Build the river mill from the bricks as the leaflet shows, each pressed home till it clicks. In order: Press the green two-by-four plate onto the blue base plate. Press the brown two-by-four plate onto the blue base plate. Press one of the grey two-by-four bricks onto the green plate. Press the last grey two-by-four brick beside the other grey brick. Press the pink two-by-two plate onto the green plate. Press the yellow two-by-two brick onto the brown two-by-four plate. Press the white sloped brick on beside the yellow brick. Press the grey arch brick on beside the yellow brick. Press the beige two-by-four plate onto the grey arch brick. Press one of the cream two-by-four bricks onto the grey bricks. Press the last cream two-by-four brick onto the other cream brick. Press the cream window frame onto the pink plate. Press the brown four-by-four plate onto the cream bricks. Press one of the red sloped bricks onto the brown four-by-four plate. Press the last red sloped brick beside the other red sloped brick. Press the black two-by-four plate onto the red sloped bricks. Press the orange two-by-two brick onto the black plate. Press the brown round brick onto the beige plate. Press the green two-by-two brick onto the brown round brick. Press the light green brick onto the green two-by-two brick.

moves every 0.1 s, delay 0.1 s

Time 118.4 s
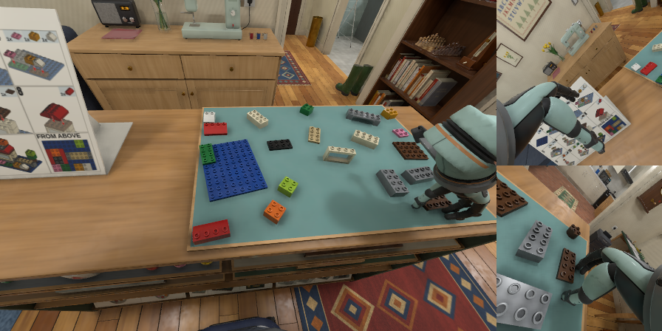C550 R599586294500600500597500475046t513510605i517568605m503568605e628529249 L418508304499600501514501401080t513510603i518411604m503410605e382513242 E491532

hold
R500494499t500494500i500506500m500506500
R501490499500499500500t500488500i500511500m500511500
R503491501500494500500t500487500i500512500m500513500
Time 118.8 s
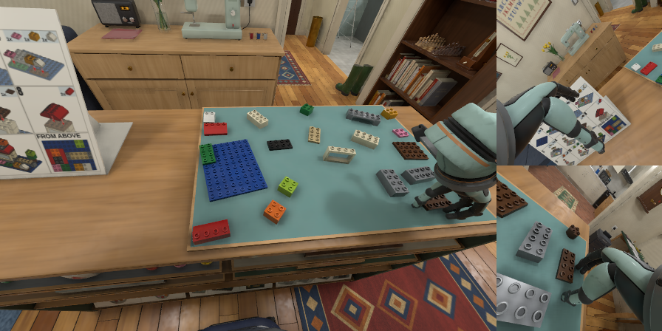C550 R599585294500600500597500475051t513508605i517571605m503571605e628528249 L418508304499600501514501401080t513510603i518411604m503410605e382513242 E491532

R505493503500489500500
R507495505500487499500i500504500m500504500
R507497505500486499500
R507498504500486500500
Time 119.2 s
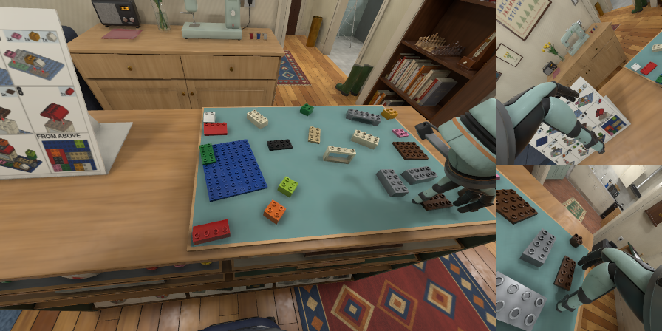C550 R601583296500600500599500489072t513497605i517581605m503582605e628528245 L418508304499600501514501401080t513510603i518411604m503410605e382513242 E491532

R507498504501486500500
R507499504501487500500
R506502503500488499500
R503505501500492499500
